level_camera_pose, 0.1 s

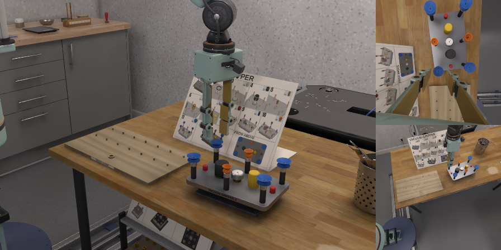R 86 488 1183, 0 100 0, -78 0 -63, 52. Base. Camera 650, 0 37 93, 100 0 0
R522622546500600500422500437052 B500500500

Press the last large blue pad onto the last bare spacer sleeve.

R521621546500600500422500437055
